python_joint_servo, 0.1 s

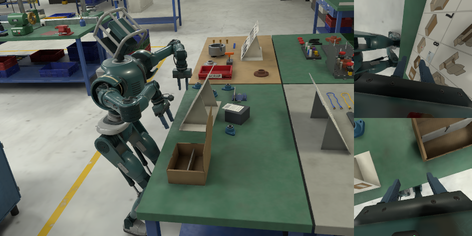R joints 97 45 -95 144 -107 89 -81, 328 -133 158, 35 0 -94, 2 -100 0, 70. L joints 101 74 -88 141 -78 95 -15, 284 253 191, 0 0 -100, 99 12 0, 34. Torso joints 371. Base. Camera 934 -1563 986, -32 83 -46, 94 32 -8
right.servo_j([1.692, 0.778, -1.653, 2.513, -1.869, 1.558, -1.419])
right.gripper.move(0.070)
left.servo_j([1.768, 1.292, -1.542, 2.463, -1.366, 1.664, -0.270])
left.gripper.move(0.034)
torso.move(0.371)
base.move(0.000, 0.000, 0.000)

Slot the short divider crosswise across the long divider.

right.servo_j([1.692, 0.778, -1.652, 2.514, -1.869, 1.558, -1.419])
left.servo_j([1.769, 1.292, -1.542, 2.464, -1.366, 1.664, -0.268])
base.move(-0.006, 0.033, 0.000)
